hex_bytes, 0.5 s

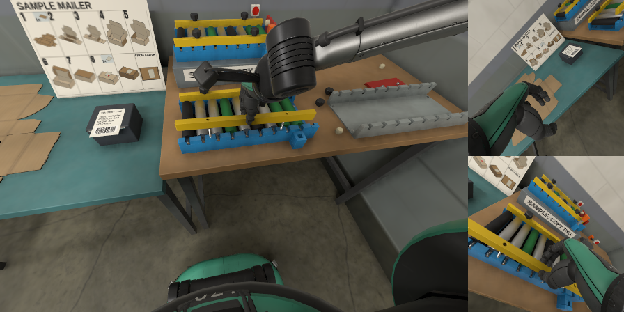R 44 282 320, 0 100 8, -10 -8 99, 10, tips 15 35 124, 24 59 125, 6 60 124, -11 43 56, -22 42 51. L -585 178 21, 0 100 1, -2 1 -100, 46, tips 15 -16 124, 24 -78 126, 7 -77 125, -10 -40 66, -22 -39 59. Base. Head -10 45. Camera 1241, 2 82 58, 100 -3 0

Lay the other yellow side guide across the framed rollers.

7F880A8258118037E5FFF80E7FE7F680080080080080080080080080080080080080080080080080080085C800800800800800800800800800800800800800800800800800800800800
